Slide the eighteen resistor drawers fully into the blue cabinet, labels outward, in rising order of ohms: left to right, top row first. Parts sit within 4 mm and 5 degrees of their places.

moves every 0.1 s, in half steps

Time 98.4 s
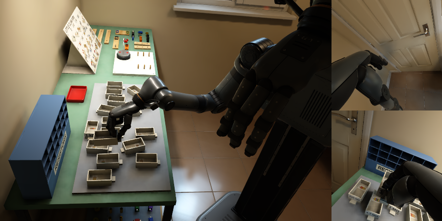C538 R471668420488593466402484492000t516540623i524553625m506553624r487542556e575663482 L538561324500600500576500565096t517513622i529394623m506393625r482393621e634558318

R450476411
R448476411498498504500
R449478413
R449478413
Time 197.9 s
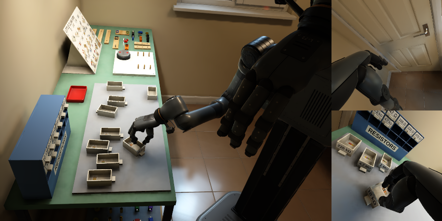C538 R493690439490599502402489514021t517528623i525565625m506565624r487540567e593664486 L538561324500600500576499565096t517513622i529394623m506393625r482393621e634558318

R504502488500536500500e481510466
R504502488500536500500e472504480
R502500490500536500500e474504472
R502500492500536498500e474504470
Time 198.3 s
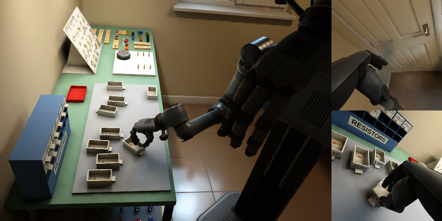C538 R494690436490599505409489540021t517528623i525565625m506565624r487540567e589666480 L538561324500600500576499565096t517513622i529394623m506393625r482393621e634558318

R504502490502536498500e470502475
R502502490502534500500e474502470
R500500494500520500500
hold
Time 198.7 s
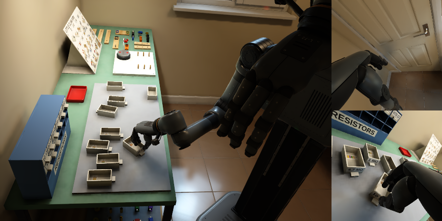C538 R494690434492599507421489560021t517528623i525565625m506565624r487540567e584666474 L538561324500600500576499565096t517513622i529394623m506393625r482393621e634558318

hold
hold
R500516502t500504501i500495500m500496501
R500532500
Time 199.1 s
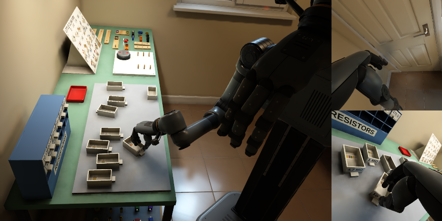C538 R494690435492599507421490560020t517528623i525565625m506565624r487540567e584666474 L538561324500600500576499565096t517513622i529394623m506393625r482393621e634558318

R502534500i499494500m500495500
R502526500t500506500i499494500m500494500
R500514500t500506500i499494500m500494500
Rt500506500i499494500m500494500
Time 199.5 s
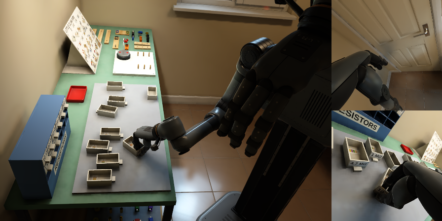C538 R494697435492599507420490560006t517535624i524557625m506557625r487540567e585667474 L538561324500600500576499565096t517513622i529394623m506393625r482393621e634558318

Rt500506500i499494500m500494500
R500496500t500506499
R494476500t501514495i499492497m500494497r500500499
R486452500t504527487i499486493m500489492r500500497
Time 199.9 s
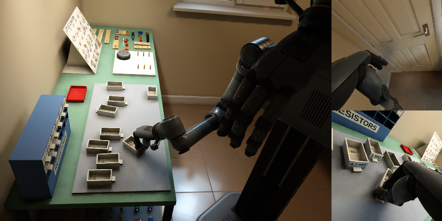C538 R494696435492599507420490560000t516537625i524554626m506553626r487540567e585666474 L538561324500600500576499565096t517513622i529394623m506393625r482393621e634558318

R478432498502492502500t506536480i498481490m500484489
R466426497502480502500r500500497e460492507
R450444495502472504500t506534482i498479490m500482490r500500497e454488517
R436462493502466506500r500500497
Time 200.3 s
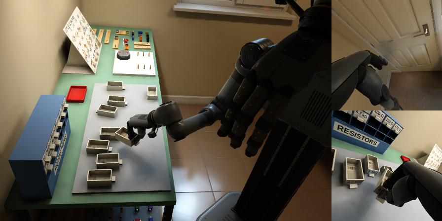C538 R486681434490599507414488549000t516540623i524554625m506553624r487541563e577665475 L538561324500600500576499565096t517513622i529394623m506393625r482393621e634558318

R428472493502464506500r500500497
R426476493502464504500
R426476493500464506500r500500497
R426476493500462506500
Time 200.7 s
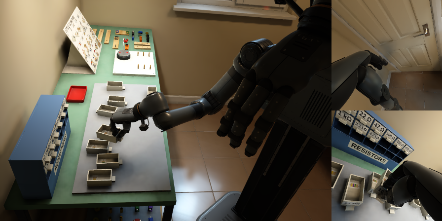C538 R472677432486599506405485528000t516540623i524554625m506553625r487541560e567661478 L538561324500600500576499565096t517513622i529394623m506393625r482393621e634558318

R424476493500462506500
R426476493498462506500r500501498
R426478493498464506500e454470521
R426482495498466506500
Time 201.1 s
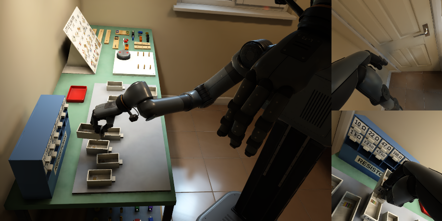C538 R454671430481598501402481497000t516540623i524554625m506553625r487541557e557655481 L538561324500600500576500565096t517513622i529394623m506393625r482393621e634558318

R438486497498476506500r500502499
R454492497498486504500
R476498496
hold
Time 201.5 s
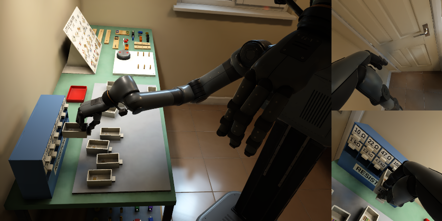C538 R443669430479598498403479485000t516540623i524554625m506553625r486543556e550651481 L538561324500600500576499565096t517513622i529394623m506393625r482393621e634558318

R500500500
hold
hold
hold
hold
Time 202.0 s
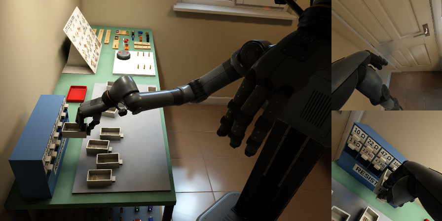C538 R443669430479598497403478485000t516540623i524554625m506553625r486543556e550651481 L538561324500600500576499565096t517513622i529394623m506393625r482393621e634558318

R500502500
hold
hold
hold
R494498498
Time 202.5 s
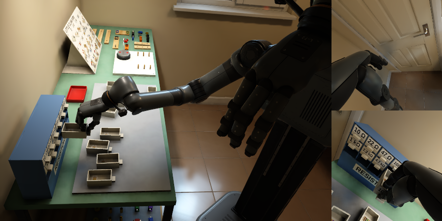C538 R443669430479598497403478485000t516540623i524554625m506553625r486543556e550651481 L538561324500600500576499565096t517513622i529394623m506393625r482393621e634558318

R488496498500500498500
R486496498
R486498500
R484498498
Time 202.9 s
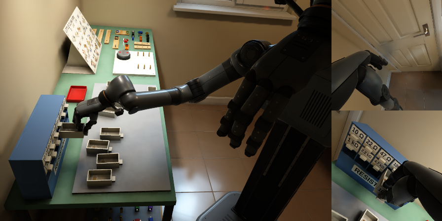C538 R440669430480598497403480485000t516540623i524554625m506553625r486543556e548650480 L538561324500600500576499565096t517513622i529394623m506393625r482393621e634558318

R482498498
R478500498
R474500496
R472498496498500510500
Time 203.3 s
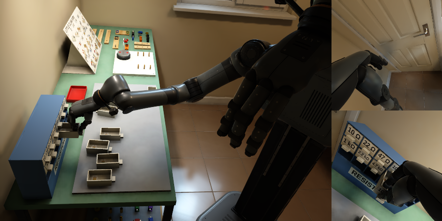C538 R435669429480598497403480485000t516540623i524554625m506553625r486543556e545648477 L538561324500600500576499565096t517513622i529394623m506393625r482393621e634558318

R476498498498500518500
R488500500498500514500
hold
R500498500
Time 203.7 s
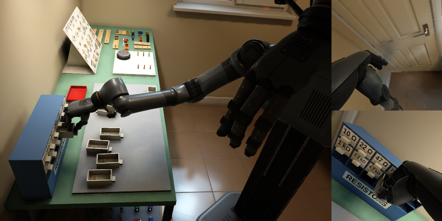C538 R432669429472596496405471485000t516540623i524554625m506553625r486543556e545648477 L538561324500600500576499565096t517513622i529394623m506393625r482393621e634558318

hold
R500500500500502502500t505526488i499483492m500486492
R500498500502512512500t501509497i500494498m500495498
R502494500502520524500t500499500i500501500m500501500
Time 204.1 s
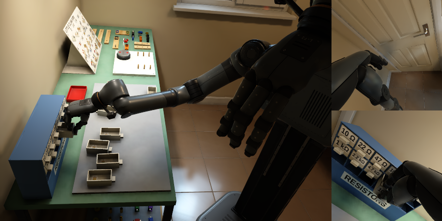C538 R431669429468595498406468488000t516540623i524554625m506553625r486543556e546649476 L538561324500600500576499565096t517513622i529394623m506393625r482393621e634558318

R506486498503524530500t500499500
R508480496503524530500t500498500i500502500m500501499
R510478496503524530500t500499500i500502500m500501499
R516480498503524530500t500496500i501507500m500505499r500499502
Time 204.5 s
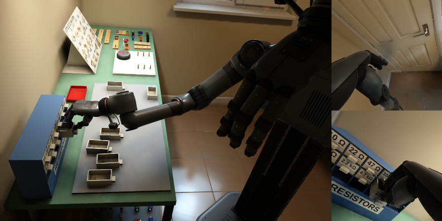C538 R432665428449586507414448503003t516537624i524556625m506556625r486543556e552654472 L538561324500600500576499565096t517513622i529394623m506393625r482393621e634558318

R530494501503526530500t501493499i501508499m500508499r500498506
R542510503503526530500t501494500m500506500r500497506
R548532501502522528500i500503500m500503500r500498507
R548552501502518522500r500499505
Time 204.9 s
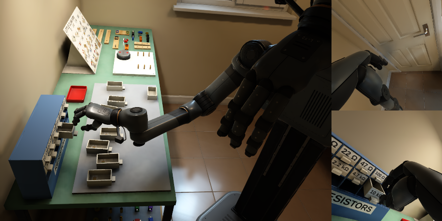C538 R440666428434573518429431516016t517531623i525564624m506563625r487540562e560659470 L538561324500600500576499565096t517513622i529394623m506393625r482393621e634558318

R530560501502510512500r500500504
R504556502i500499500
R472536500
R448512497500500500500
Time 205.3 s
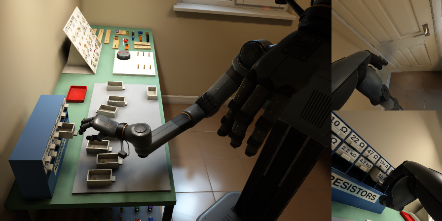C538 R441677429431569522434427519017t517530624i525563625m506563625r487540566e561660470 L538561324500600500576500565096t517513622i529394623m506393625r482393621e634558318

R440498495
R442498495
R456498497
R474498498
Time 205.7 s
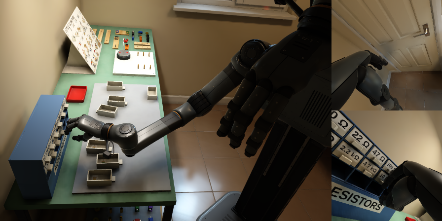C538 R429677428431569522434427519016t517530624i525563625m506563625r487540566e552655464 L538561324500600500576499565096t517513622i529394623m506393625r482393621e634558318

R490498500
hold
Ri500504501
hold
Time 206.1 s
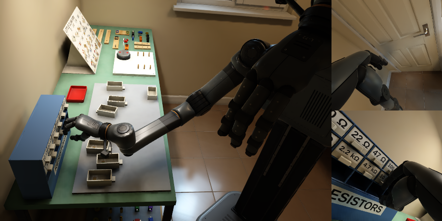C538 R428677428431569522434427519015t517530624i525560624m506563625r487540566e551654464 L538561324500600500576500565096t517513622i529394623m506393625r482393621e634558318

R502500500t500498500i501508501m500502500
R522502504500498498500
R542502507498496494500i501508501e533518531
R556504517496490484500i500502500
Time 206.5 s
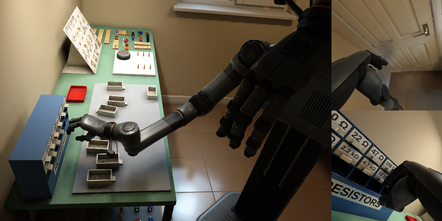C538 R432677428432570520432429518021t517529624i525567625m506565625r487540566e554656467 L538561324501600500576499565096t517513622i529394623m506393625r482393621e634558318

R560504525494486476500i500498500
R559508535494482472500
R553512539496480472500
R547516543498482472500
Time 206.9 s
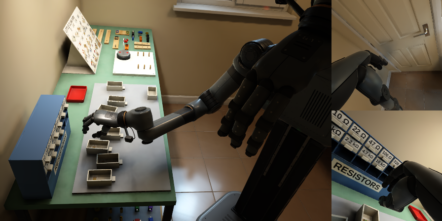C538 R447680436447584508416446510021t517528623i525565625m506565625r487540566e566661478 L538561324500600500576499565096t517513622i529394623m506393625r482393621e634558318

R545518547497482470500e527494566
R545518547497482470500e521486570
R547518547499482470500e519480570
R547518545499480470500
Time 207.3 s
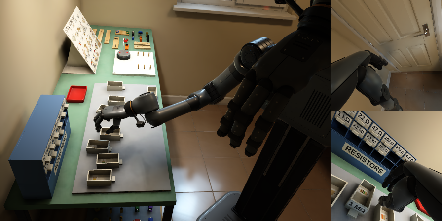C538 R456683445463593502407463500020t517528623i525565625m506565625r487540566e572658492 L538561324500600500576499565096t517513622i529394623m506393625r482393621e634558318

R545520543501480470500
R543522543501482470500
R543524541503482470500
R537520533502486478500
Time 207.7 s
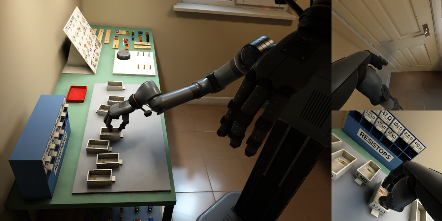C538 R467689455486599500402486485020t517528623i525565625m506565625r487540566e574652505 L538561324500600500576499565096t517513622i529394623m506393625r482393621e634558318

R528518526502492488500
R516510516
R504502506500500498500
R500500500
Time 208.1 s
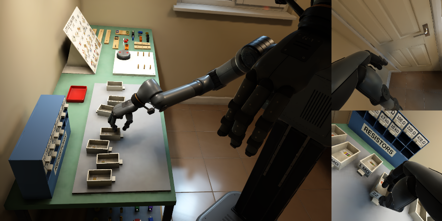C538 R470691458490599499402490483020t517528623i525565625m506565625r487540566e576650509 L538561324500600500576499565096t517513622i529394623m506393625r482393621e634558318

hold
R500504500t500502500i500496500m500497500
R500516500t500505500i499493500m500495500
R500526498500502500500m500495500
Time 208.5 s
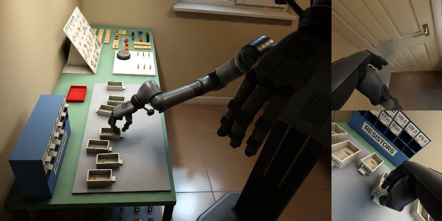C538 R470693458490599499402490483014t517531624i525561625m506562625r487540566e576650508 L538561324500600500576499565096t517513622i529394623m506393625r482393621e634558318

R500530498t500504500i499493499m500494500
R500526500t500504500i499493499m500494500
R500514500t500504500i499494500m500494500
Rt500504500i500495500m500494500
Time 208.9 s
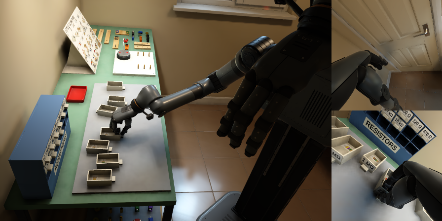C538 R470697458490599499402490484003t517535624i524554625m506555625r487540566e577652507 L538561324500600500576499565096t517513622i529394623m506393625r482393621e634558318

R502500500t500504500
R500496500t501506498i500496498m500497498
R490478494t502519492i499489495m500492494r500500498
R478456486t504531484i499483492m500486491r500500497e470488503
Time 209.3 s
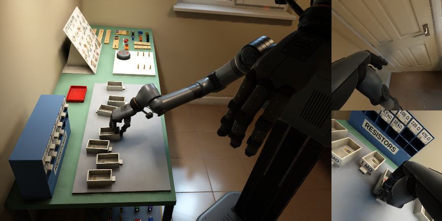C538 R469694457490599499402490484000t517538623i524552625m506552624r487540565e576652507 L538561324500600500576499565096t517513622i529394623m506393625r482393621e634558318

R468434481500500502500t505534482i498481491m500485491
R458422475500500504500m500485491r500500497
R443422465498500508500r500500497
R433432459498502512500i498480490
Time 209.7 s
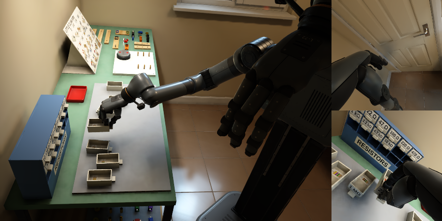C538 R460680452486599499402486484000t517539622i524553625m506552624r487540562e565649504 L538561324500600500576500565096t517513622i529394623m506393625r482393621e634558318

R429444459496502512500r500500497
R431452463498502510500
R442466475498500508500
R456484487r500501498
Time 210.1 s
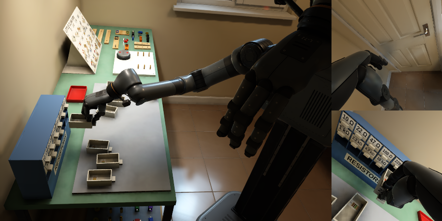C538 R444670444479598497403479485000t517539622i524553625m506552624r487540559e553646496 L538561324500600500576499565096t517513622i529394623m506393625r482393621e634558318

R476494496
hold
Rr500501499
R502500500
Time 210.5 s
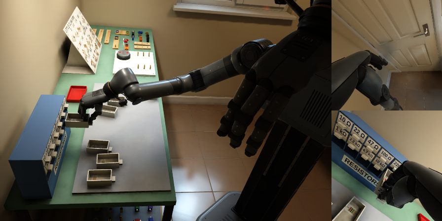C538 R442669444479598497403479485000t517539622i524553625m506552624r487542557e551646494 L538561324500600500576499565096t517513622i529394623m506393625r482393621e634558318

R500500500
R494500500498502498500
R488500498494504496500
R484498498496502496500
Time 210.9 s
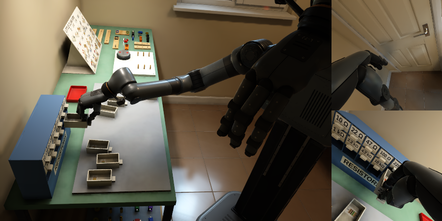C538 R440669443480598495403480487000t517539622i524553625m506552624r487542557e550645493 L538561324500600500576499565096t517513622i529394623m506393625r482393621e634558318

R484498498
R486498498
R484500498
R478500498
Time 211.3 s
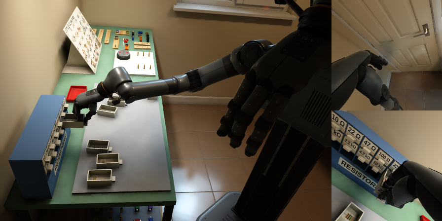C538 R436669443481598495403481487000t517539622i524553625m506552624r487542557e547644491 L538561324500600500576499565096t517513622i529394623m506393625r482393621e634558318

R474498498500500502500
R474500498498500510500
R476500498498500518500
R486500498
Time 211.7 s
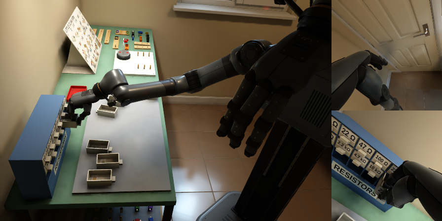C538 R431669443474596494404473487000t517539622i524553625m506552624r487542557e546644489 L538561324500600500576499565096t517513622i529394623m506393625r482393621e634558318

R496498498500500506500
hold
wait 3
R500498502t506531484i498479489m500486492r500501499
hold
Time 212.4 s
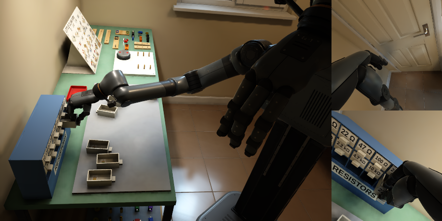C538 R430669442473596494405472487000t517539622i524553625m506552624r486542557e546644488 L538561324500600500576499565096t517513622i529394623m506393625r482393621e634558318

hold
hold
R502494500500510512500t503517493i499489495m500492496
R504490498502520524500t499500500i500499500m500499500
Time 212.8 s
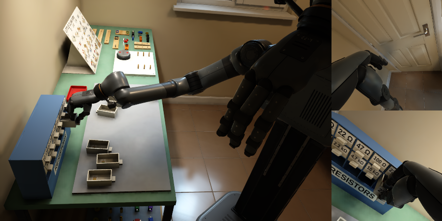C538 R430669443470595495405469490000t517539622i524553625m506553624r486543556e547645488 L538561324500600500576499565096t517513622i529394623m506393625r482393621e634558318

R506484498505524530500t500499500i500501500m500501500
R508478498505524532500t500498500i500502500m500501499
R512478498503524532500t501499499i500502499m500501498
R516480498505524532500t501499500i500503500m500501499e528526480
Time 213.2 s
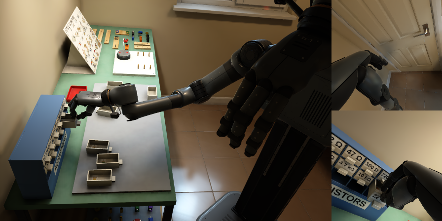C538 R431665442449586505414449504002t516536623i524555625m506555624r486543556e553653483 L538561324500600500576499565096t517513622i529394623m506393625r482393621e634558318

R528494502505526530500t500494500i501509500m500507500r500498504e532526483
R540510501505526530500t500495501i501508500r500499505
R550532501504522526500m500506500r500499505
R548550501504518522500r500499506
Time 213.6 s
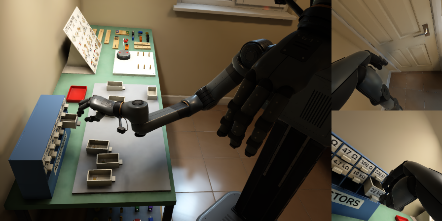C538 R440667443433572519430430517015t517531623i525563624m506562624r487542561e562658480 L538561324500600500576499565096t517513622i529394623m506393625r482393621e634558318

R530560501502512514500t500499500
R506558500r500499504
R474536498
R448514497r500500502
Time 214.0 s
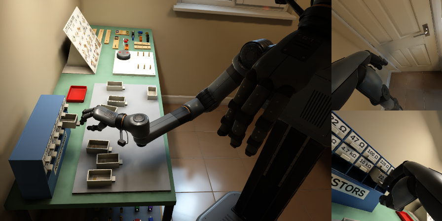C538 R439677442431569521434427519016t517531623i525563624m506563624r487540566e563660478 L538561324500600500576500565096t517513622i529394623m506393625r482393621e634558318

R438500495r500500501
R442498495
R458496497
R474498498
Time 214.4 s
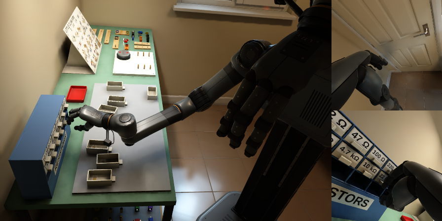C538 R428677442431569521434428519016t517531623i525563624m506563624r487540567e554656473 L538561324500600500576499565096t517513622i529394623m506393625r482393621e634558318

hold
R498498500
R498500500
Ri500503501
R502500500t500498500i500505501m500502500
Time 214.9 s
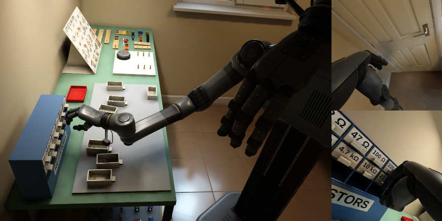C538 R427676442431569521434428519015t517531623i525561624m506563624r487540567e553655472 L538561324500600500576499565096t517513622i529394623m506393625r482393621e634558318

R524500504500498498500i501506501
R548500511498496496500i501506501
R565504537496492488500i500501500e559520555
R567506565496490480500i500499500e565512573
